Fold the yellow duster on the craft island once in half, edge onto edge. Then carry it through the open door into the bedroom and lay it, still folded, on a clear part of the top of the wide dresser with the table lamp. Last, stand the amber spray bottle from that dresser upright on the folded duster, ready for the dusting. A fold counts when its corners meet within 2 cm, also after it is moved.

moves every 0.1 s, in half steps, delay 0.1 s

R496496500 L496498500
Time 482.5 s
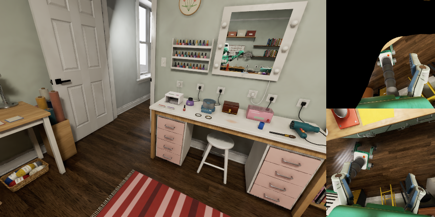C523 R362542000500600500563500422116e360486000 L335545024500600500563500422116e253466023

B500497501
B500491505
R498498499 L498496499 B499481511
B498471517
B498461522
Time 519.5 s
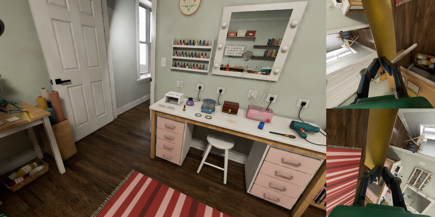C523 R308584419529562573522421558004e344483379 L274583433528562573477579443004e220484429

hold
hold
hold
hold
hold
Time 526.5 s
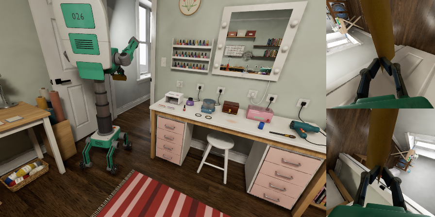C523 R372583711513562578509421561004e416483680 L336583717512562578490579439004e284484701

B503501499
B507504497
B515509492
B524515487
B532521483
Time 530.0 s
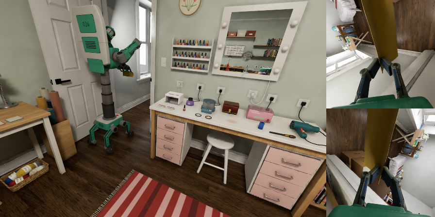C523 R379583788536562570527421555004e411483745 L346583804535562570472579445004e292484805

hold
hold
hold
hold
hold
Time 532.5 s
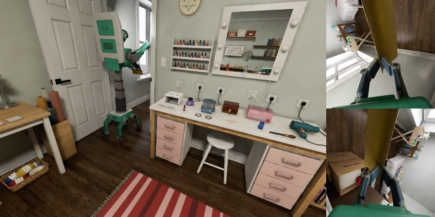C523 R409583854536562570527421555004e441483811 L376583870535562570472579445004e322484872

B569504499
B572504499
B573504499
B574504499
B576504499
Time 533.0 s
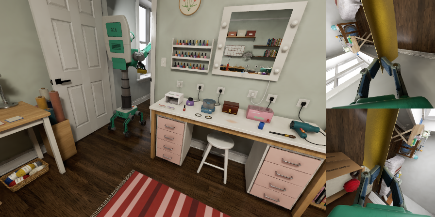C523 R424583888536562570528421555004e456483845 L392583904535562570471579445004e338484906

B577504499
B578504499
B579504499
B580504499
B580504499
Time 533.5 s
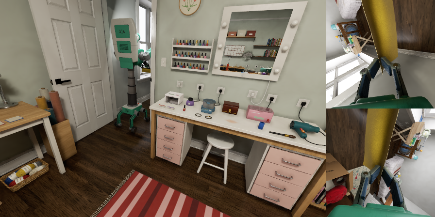C523 R442583925537562570528421555004e473483882 L409583942536562570471579445004e355484944

B579504499
B579504499
B579504499
B579504499
B578504499
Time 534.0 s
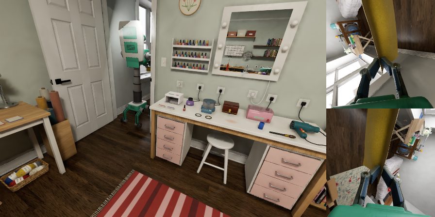C523 R459583962537562570528421555004e491483919 L427583979536562570471579445004e372484981

B577504499
B575504499
B574504499
B573503499
B571503500
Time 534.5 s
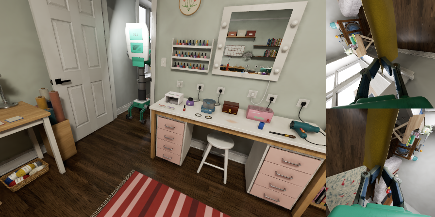C523 R476583998537562569528421555004e507483954 L444583999536562570471579445004e389484999

B569503500
B567504499
B564503499
B562503499
B559503499
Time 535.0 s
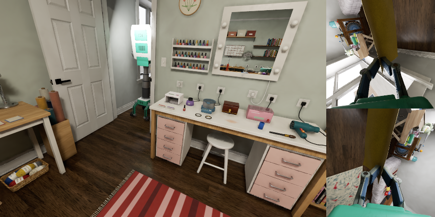C523 R491583999537562569528421555004e522483985 L459583999536562570471579445004e404484999

B556503499
B553503499
B550503500
B547503500
B544502500
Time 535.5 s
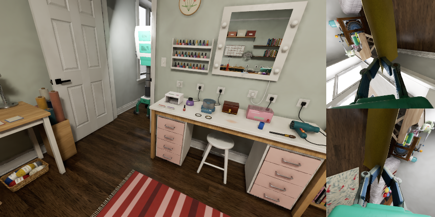C523 R502583999537562569529421555004e534483999 L470583999537562570471579446004e416484999

B540502499
B536501499
B532501499
B529501500
B525502500
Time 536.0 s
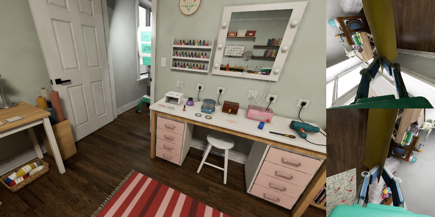C523 R511583999537562569529421555004e542483999 L479583999537562569470579446004e424484999

B521502500
B517501500
B513500500
B509500500
B505500500
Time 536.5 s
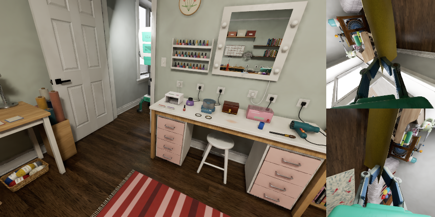C523 R514583999537562569529421555004e545483999 L482583999537562569470579446004e428484999

B503500499
B503501495
B506502490
B511503485
B515503480
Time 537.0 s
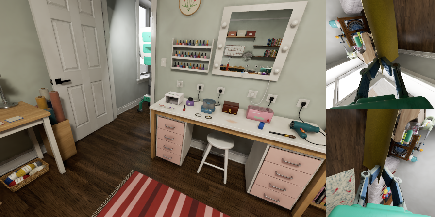C523 R517583999539561568530421554004e547483999 L485583999539562569469579447004e431484999

B519504475
B523504470
B527505465
B530505460
B534506456
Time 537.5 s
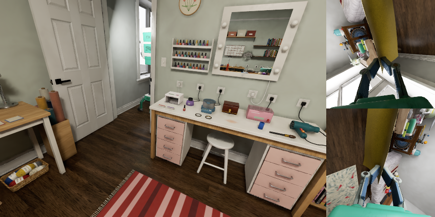C523 R533583999548562563537421549004e556483999 L504583999547562563462579451004e448484999

B537507452
B541507447
B544507442
B547507439
B549508435
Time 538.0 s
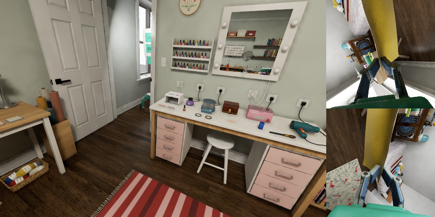C523 R555583999558562553545421542004e571483999 L531583999558562553454579458004e480484999

B552508431
B555508428
B557509425
B559509422
B561509420
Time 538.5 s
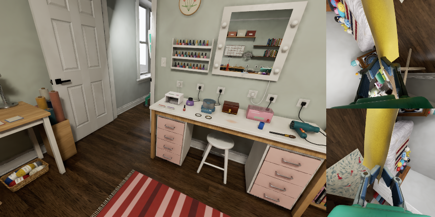C523 R587583999570562536554421529004e589483999 L571583999570562537445579472004e528484999

B564509418
B565509415
B566509413
B567509412
B569509411
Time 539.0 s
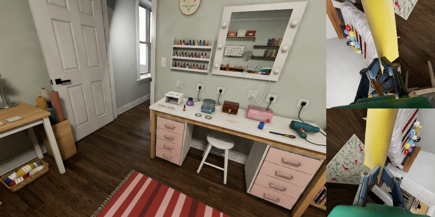C523 R622583999578562513561421511004e607483999 L616583999577562514439579490004e585484999

B569509410
B569509410
B569509409
B569509409
B568510410
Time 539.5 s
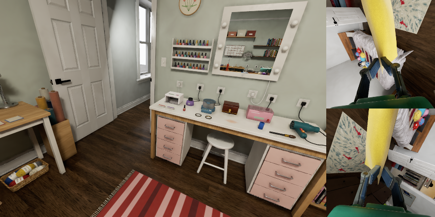C523 R652583999578562487561421491004e621483990 L658583999578562488439578510004e643484999

B568510410
B568509411
B567509413
B566509414
B564509416
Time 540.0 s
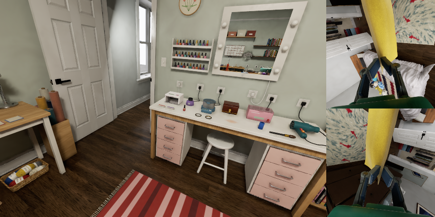C523 R672583996568562461554421470004e627483967 L690583999569562462446578531004e689484999

B563509418
B561509420
B559508422
B556508426
B554508429
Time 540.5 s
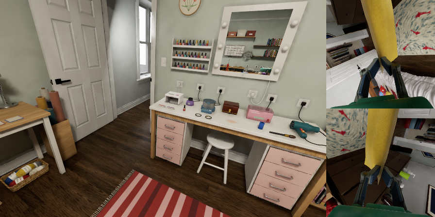C523 R677583964556562445545421458004e626483946 L703583990557562446456578543004e719484999

B552508432
B549508435
B546508439
B543507443
B540507448
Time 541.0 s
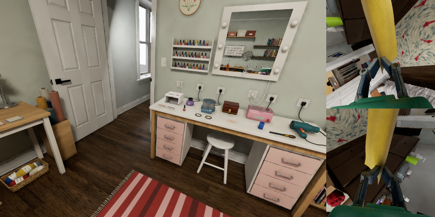C523 R675583935542562434534421448004e621483929 L706583955543562434467578552004e734484999

B536506452
B533506456
B530505461
B526505466
B522504471
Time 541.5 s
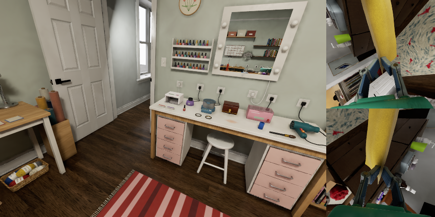C523 R670583917532562428525421444004e616483919 L703583931532562428475578557004e738484973

B518504476
B514503481
B510502486
B506501492
hold
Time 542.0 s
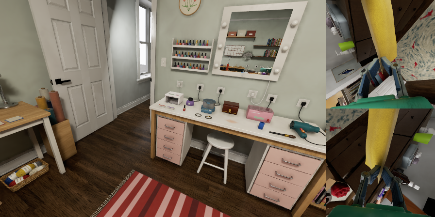C523 R667583909527562426522421442004e613483915 L701583922527562426479578558004e739484961

hold
hold
hold
hold
hold
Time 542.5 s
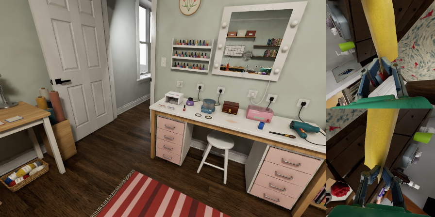C523 R667583910527562426522421442004e613483915 L701583922528562426479579558004e739484961

hold
hold
B501501499
B502503498
B503506497
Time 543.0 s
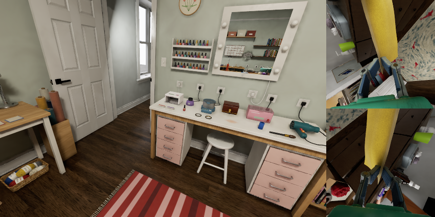C523 R667583909527562426522421442004e613483915 L701583922527562426479579558004e739484961

B505510496
B507514494
B509518492
B510522491
B512526490
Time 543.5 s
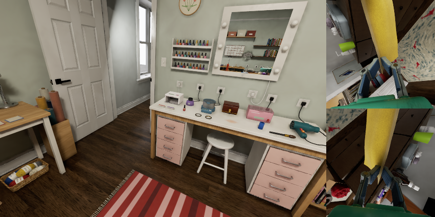C523 R674583908525562425520421442004e620483915 L708583919526562426481579559004e747484958

B514529488
B516532486
B518535484
B520538483
B521541482
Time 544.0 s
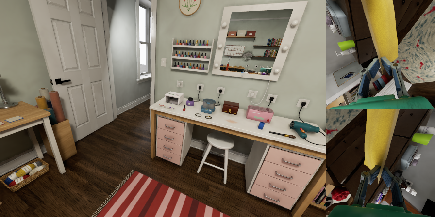C523 R686583904521562424517421441004e633483914 L721583914522562425484579560004e762484950

B523545481
B524548479
B526551478
B527553477
B529556476
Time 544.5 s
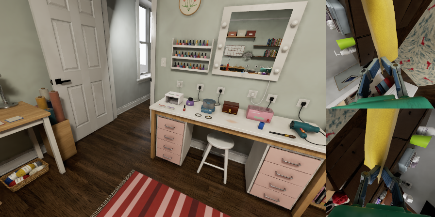C523 R707583897515562423512421440004e654483911 L743583904515562423489579561004e785484938

B529557475
B530560474
B532562473
B533563472
B534565471
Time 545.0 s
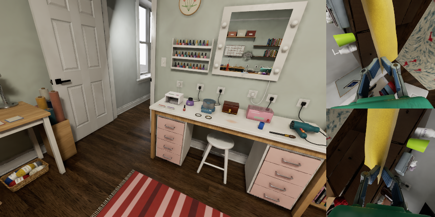C523 R728583888508562422507421439004e678483906 L764583891509562422494579562004e811484919

B534567471
B535568471
B535568470
B536569469
B536570469
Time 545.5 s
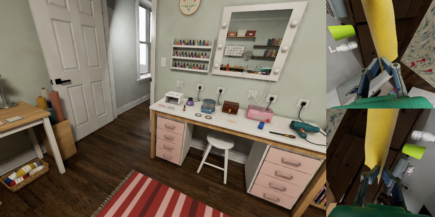C523 R753583873499562421500421438004e705483897 L789583873500562421501579562004e839484896

B537570470
B537570470
B537570469
B536571469
B536571469
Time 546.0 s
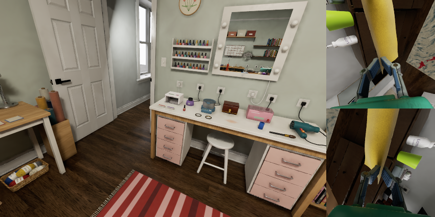C523 R779583854490562422493421439004e732483885 L815583849491562422508579561004e864484869

B536570470
B536568470
B535567471
B534566471
B533565472
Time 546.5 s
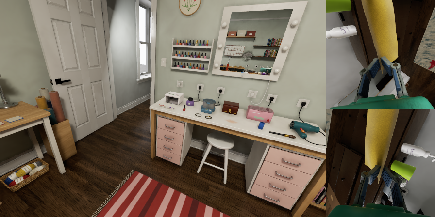C523 R800583834481562424486421440004e756483870 L835583826482562424515579560004e887484840

B532563472
B532561473
B531559474
B529557475
B528555476
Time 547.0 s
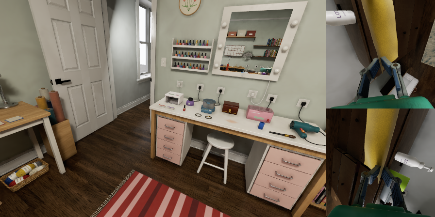C523 R817583815474562426481421441004e777483855 L851583804475562426520578559004e903484813

B527553477
B525550479
B524547480
B523544481
B521541482
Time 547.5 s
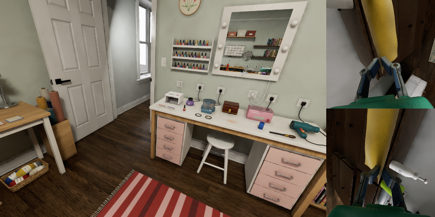C523 R829583799469562428476421443004e792483841 L862583785469562428525579557004e915484789

B519538483
B517535485
B515531486
B514528488
B512524489
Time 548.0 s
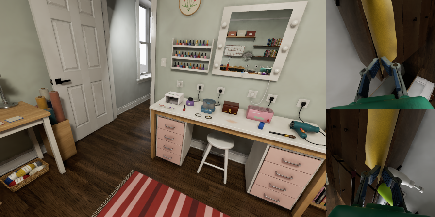C523 R835583789465562429474421444004e802483832 L868583773466562429527579556004e922484773

B510521491
B508517493
B507513495
B505509496
B503506497
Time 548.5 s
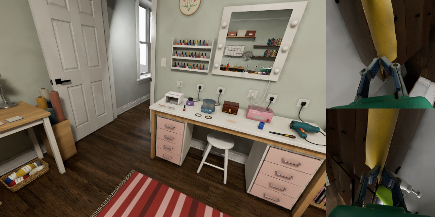C523 R839583783463562430472421445004e806483827 L871583766464562430529579555004e925484765

hold
hold
hold
hold
hold
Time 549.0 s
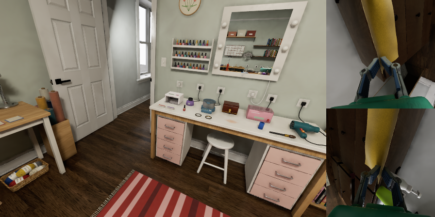C523 R838583783463562430472421445004e806483826 L871583766464562430529579555004e925484764

hold
hold
hold
hold
hold
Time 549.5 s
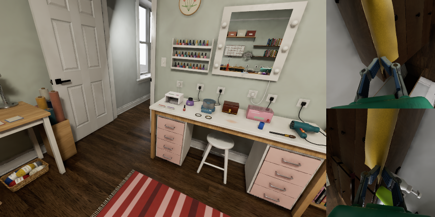C523 R838583783463562430472421445004e807483826 L871583766464562430529579555004e925484764

hold
hold
hold
hold
hold
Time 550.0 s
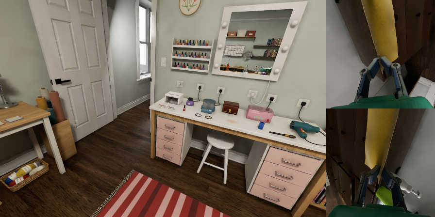C523 R838583783463562430472421445004e807483826 L871583766464562430529579555004e925484764

hold
hold
hold
hold
R501492492 L501494492
